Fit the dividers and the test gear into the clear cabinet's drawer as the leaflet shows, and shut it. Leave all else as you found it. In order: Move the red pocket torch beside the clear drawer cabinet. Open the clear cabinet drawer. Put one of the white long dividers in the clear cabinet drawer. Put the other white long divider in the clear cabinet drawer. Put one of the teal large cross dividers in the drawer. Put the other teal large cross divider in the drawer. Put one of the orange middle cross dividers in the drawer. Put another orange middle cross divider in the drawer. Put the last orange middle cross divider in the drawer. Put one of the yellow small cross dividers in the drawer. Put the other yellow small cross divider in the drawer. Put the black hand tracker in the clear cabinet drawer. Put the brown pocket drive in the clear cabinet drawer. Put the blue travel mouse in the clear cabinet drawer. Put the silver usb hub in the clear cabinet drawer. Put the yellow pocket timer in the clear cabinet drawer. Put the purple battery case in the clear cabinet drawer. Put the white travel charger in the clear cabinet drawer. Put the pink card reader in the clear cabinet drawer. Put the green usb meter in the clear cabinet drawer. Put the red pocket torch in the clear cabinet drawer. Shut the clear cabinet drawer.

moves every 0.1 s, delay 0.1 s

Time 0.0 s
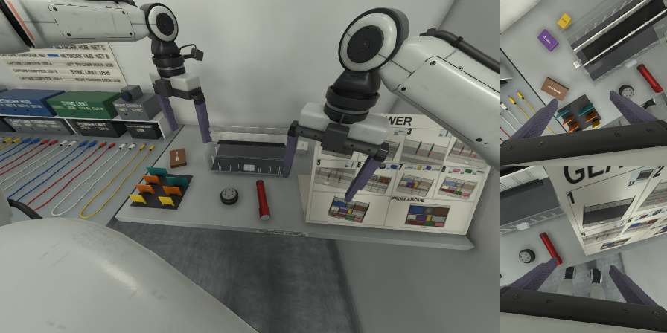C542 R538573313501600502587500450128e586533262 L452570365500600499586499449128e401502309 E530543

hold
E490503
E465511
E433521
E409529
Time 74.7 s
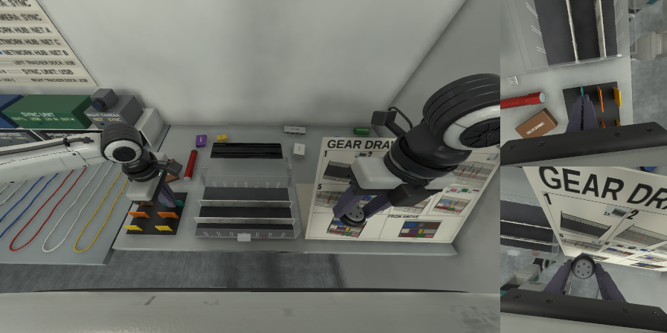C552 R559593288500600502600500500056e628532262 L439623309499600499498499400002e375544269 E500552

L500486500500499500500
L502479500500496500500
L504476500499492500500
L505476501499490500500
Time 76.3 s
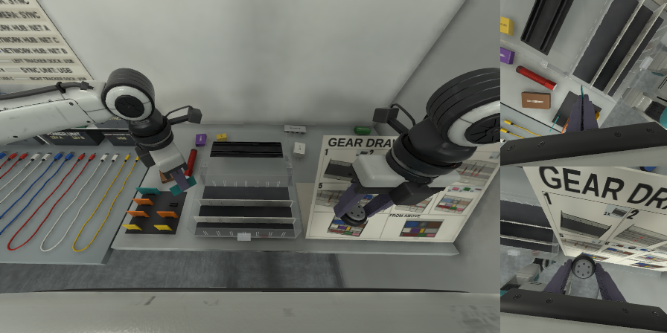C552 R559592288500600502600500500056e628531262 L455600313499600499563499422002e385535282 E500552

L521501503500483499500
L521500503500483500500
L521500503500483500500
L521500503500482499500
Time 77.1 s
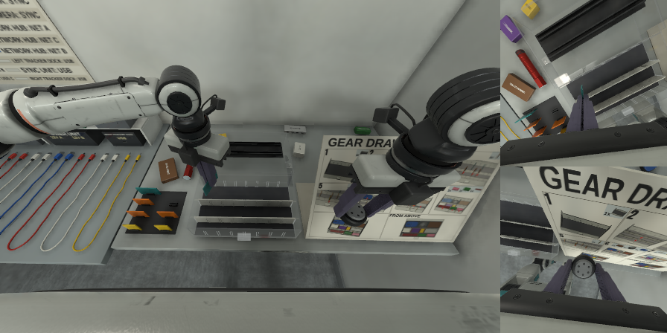C552 R559592288500600502600500500056e628531262 L473600316500600499594499466002e400536293 E500552

L520500503500483500500e517497509
L519502503500483499500
L518503503500484499500
L514506502500490500500
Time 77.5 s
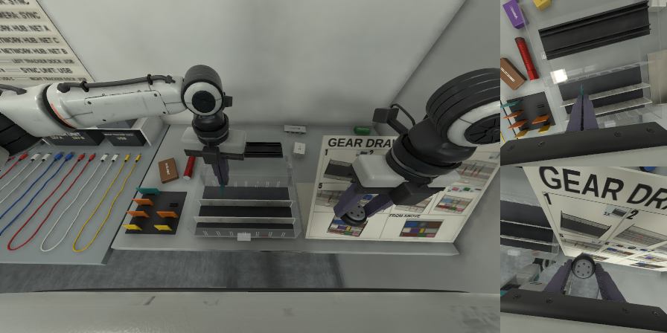C552 R559592288500600502600500500056e628531262 L481601317501600499600499492002e408535297 E500552

L511509502
L508511502
L505511502
L504510501
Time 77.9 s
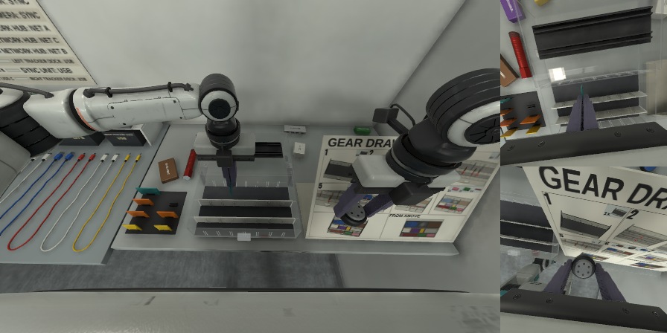C552 R559592288500600502600500500056e628531262 L486605318501600499600499497002e413537299 E500552

L503509500
L501508501
L500508501
hold
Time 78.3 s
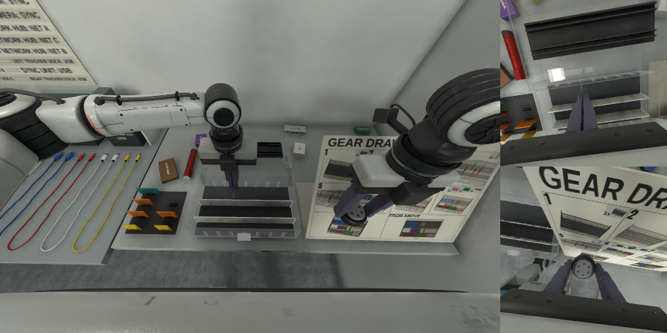C552 R559592288500600502600500500056e628531262 L487608318501600499600499497002e414540299 E500552

hold
hold
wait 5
L500501501
L499501502
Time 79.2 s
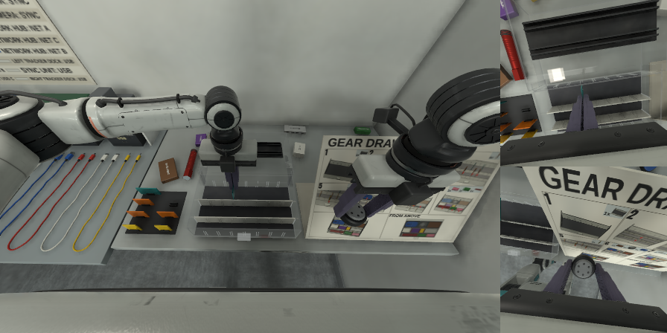C552 R559592288500600502600500500056e628531262 L487609318501600499600499497002e414540299 E500552

hold
L500501502
L500503501
L500504500
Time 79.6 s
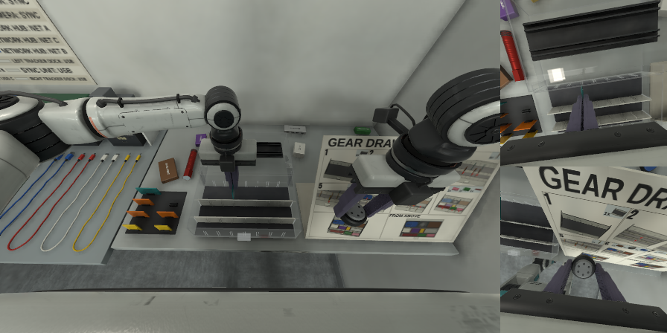C552 R559592288500600502600500500056e628531262 L487610319501600499600499497002e414540299 E500552

L500504500
L500504500
hold
L500501500
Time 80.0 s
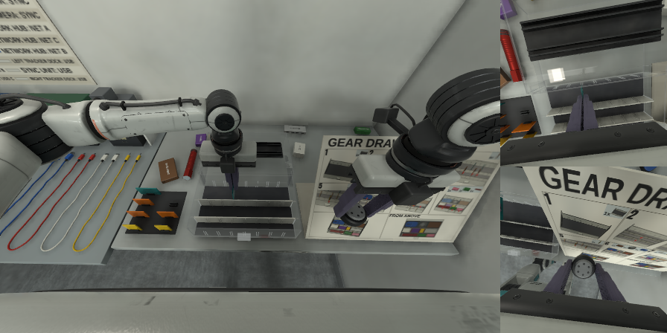C552 R559592288500600502600500500056e628531262 L487612319501600499600499497002e414541299 E500552

hold
hold
L499500500
hold
L499500501
